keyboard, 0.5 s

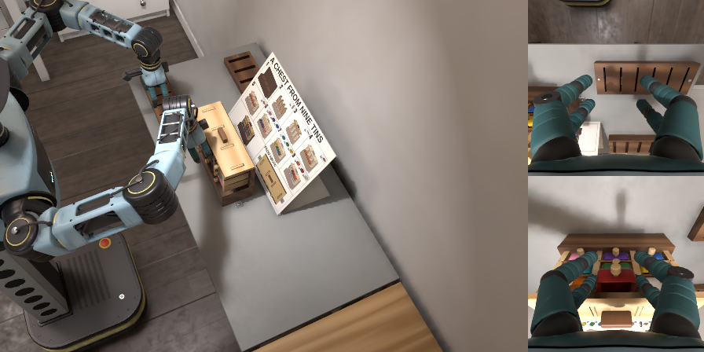R -95 1189 785, 20 97 10, -42 0 91, 44, tips 19 -30 131, 19 30 131, -19 33 131, -19 -34 131. L -247 1201 996, 0 100 0, -42 0 91, 59, tips 19 38 131, 19 -38 131, -19 -38 131, -19 38 131. Base. Camera 1352, 7 86 51, 100 -8 0

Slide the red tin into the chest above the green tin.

R> z46 thumb 0 -23 0 index 0 23 0 middle 0 30 15 ring 0 -30 16
